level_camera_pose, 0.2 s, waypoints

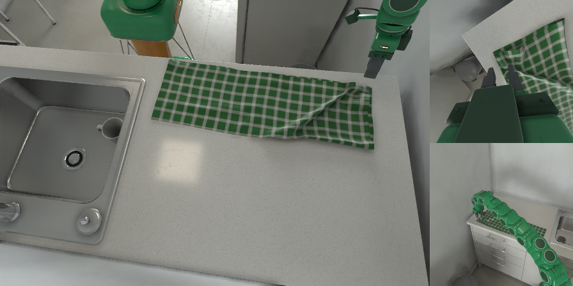R 406 567 424, 16 97 -18, -45 -9 -89, 30. Camera 1564, -4 93 35, 100 5 0
R601642356516597482455491411030

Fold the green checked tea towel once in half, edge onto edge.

R601641350517595472431491429033
